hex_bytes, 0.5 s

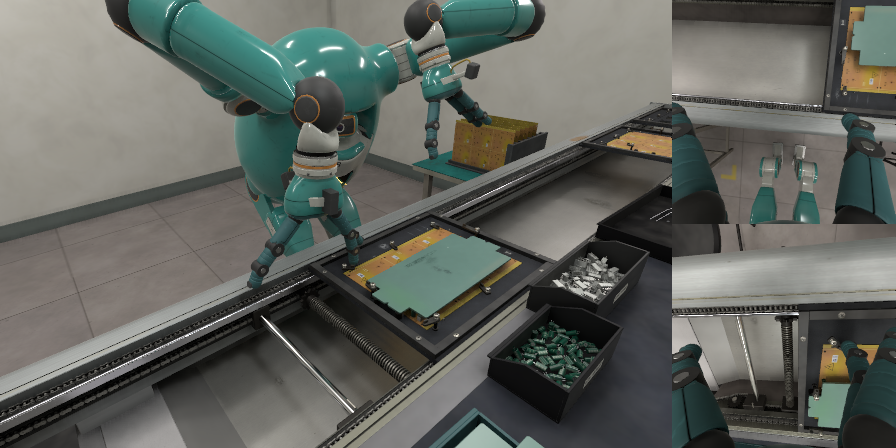R -46 328 493, -8 99 -6, 78 10 62, 126, tips 0 -96 132, 12 104 128, -12 74 147. L 234 220 771, 30 92 -23, -76 8 -65, 126, tips 0 75 145, 12 -103 129, -12 -103 129. Camera 484, -1 46 89, 100 3 0

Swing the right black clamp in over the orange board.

7B47DB805800800800000800800800800800800800800800800800800800800800000800800800800800800800800800
